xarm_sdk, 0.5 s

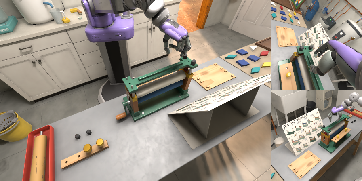R 538 397 289, 2 6 -100, 43 90 6, 42, tips 15 19 122, 24 76 123, 6 76 123, -9 31 78, -18 32 70. Base. Camera 991 240 586, -65 -4 -76, 2 100 -7
arm.set_servo_cartesian([537.8, 397.4, 288.7, 176.4, -0.3, 154.3])
arm.set_gripper_position(385)
arm.move_thumb(15.0, 19.0, 122.0)
arm.move_index(23.8, 76.1, 122.9)
arm.move_middle(5.9, 76.2, 122.5)
arm.move_ring(-8.9, 31.3, 78.4)
arm.move_little(-18.5, 32.1, 70.2)
base.move(0.0, 0.0, 0.0)

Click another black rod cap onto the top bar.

arm.set_servo_cartesian([599.1, 298.9, 293.0, 178.9, 0.0, 147.2])
arm.move_thumb(15.1, 18.9, 121.5)
arm.move_index(23.8, 75.9, 122.9)
arm.move_middle(5.9, 76.8, 122.6)
arm.move_ring(-9.2, 31.3, 78.0)
arm.move_little(-18.2, 32.3, 70.6)
